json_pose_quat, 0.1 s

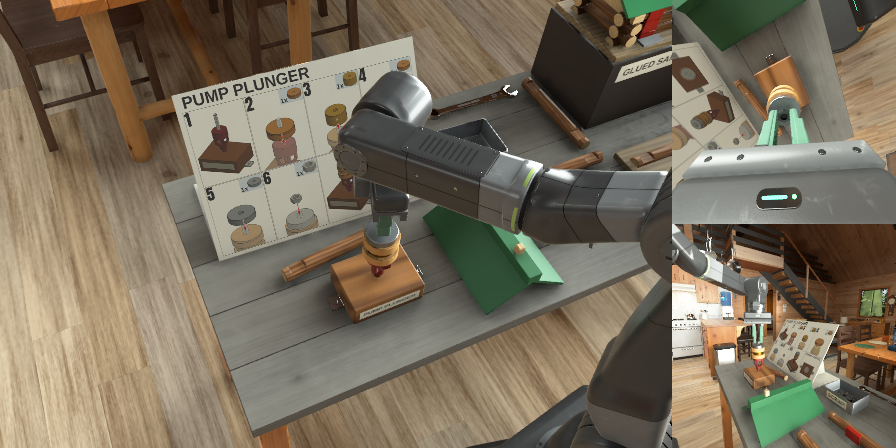R 480 109 191, 0 0 -100, -86 51 0, 16. Base. Camera 42 487 952, 50 -33 -80, -55 -83 1
{"arm": {"position": [0.480, 0.109, 0.191], "rotation": [0.002, 0.497, -0.868, -0.001], "gripper": 0.016}, "base": [0.000, 0.000, 0.000]}

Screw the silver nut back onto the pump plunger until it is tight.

{"arm": {"position": [0.480, 0.109, 0.192], "rotation": [0.003, 0.367, -0.930, -0.001], "gripper": 0.000}}
